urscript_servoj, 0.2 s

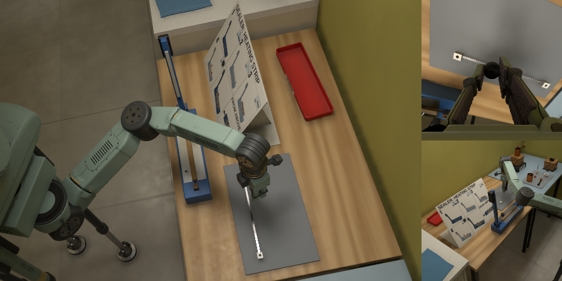R joints -61 106 81 79 76 102 -61, 765 189 100, 0 0 -100, 64 -76 0, 24. Torso joints 540. Base. Camera 891 -338 1351, -20 46 -86, 97 21 -12
servoj([-1.0566, 1.8485, 1.4064, 1.3734, 1.3241, 1.7799, -1.0665])
rq_move(204)
set_torso([0.540])
set_base([0.000, 0.000, 0.0000])

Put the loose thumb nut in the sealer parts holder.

servoj([-0.9928, 1.8292, 1.4255, 1.2959, 1.3558, 1.7771, -0.8828])
rq_move(255)
